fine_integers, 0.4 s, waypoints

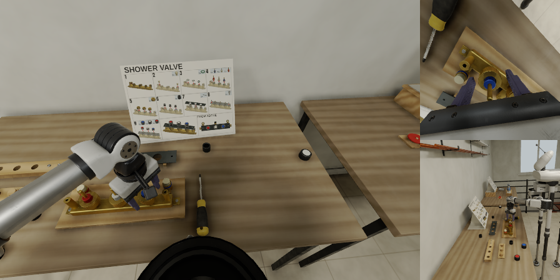R 509 151 72, -1 0 -100, -77 64 1, 68. Base. Head -6 47. Camera 249 -8 563, 68 -7 -73, -10 -100 0
50865,15092,7154,13292,-28408,-86,6788,0,0,0,-994,8191

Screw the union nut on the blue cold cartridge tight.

50860,15096,7171,20184,-23992,-70,6788,0,11,0,-1000,8190
